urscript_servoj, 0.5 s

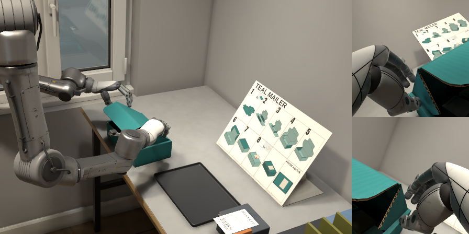R joints 0 16 -30 80 -70 11 94, 545 -49 860, 39 48 -79, 75 34 57, 31, tips 15 27 134, 25 75 135, 6 74 135, -11 75 131. L joints -13 21 -26 99 0 -5 28, 513 197 860, 49 -36 -79, -81 13 -57, 28, tips 15 -29 135, 25 -74 135, 6 -73 135, -11 -72 131. Torso joints 910. Base. Camera -51 -1369 1775, 40 77 -50, 91 -42 8
servoj([-0.0069, 0.2720, -0.5199, 1.3917, -1.2165, 0.1924, 1.6434]) # right
rq_move(179) # right
set_thumb([0.015, 0.027, 0.134]) # right
set_index([0.025, 0.075, 0.135]) # right
set_middle([0.006, 0.074, 0.135]) # right
set_ring([-0.011, 0.075, 0.131]) # right
servoj([-0.2273, 0.3739, -0.4516, 1.7254, -0.0053, -0.0842, 0.4912]) # left
rq_move(185) # left
set_thumb([0.015, -0.029, 0.135]) # left
set_index([0.025, -0.074, 0.135]) # left
set_middle([0.006, -0.073, 0.135]) # left
set_ring([-0.011, -0.072, 0.131]) # left
set_torso([0.910])
set_base([0.000, 0.000, 0.0000])

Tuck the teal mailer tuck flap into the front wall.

servoj([-0.0079, 0.2942, -0.4973, 1.4156, -1.1868, 0.1910, 1.6698]) # right
rq_move(157) # right
set_thumb([0.014, 0.023, 0.134]) # right
set_index([0.025, 0.078, 0.135]) # right
set_middle([0.006, 0.079, 0.135]) # right
set_ring([-0.012, 0.079, 0.131]) # right
servoj([-0.2364, 0.4013, -0.4230, 1.7507, 0.0266, -0.0763, 0.5232]) # left
rq_move(156) # left
set_thumb([0.014, -0.023, 0.134]) # left
set_index([0.025, -0.078, 0.135]) # left
set_middle([0.006, -0.078, 0.135]) # left
set_ring([-0.011, -0.079, 0.131]) # left
set_base([0.000, 0.000, 0.0003])
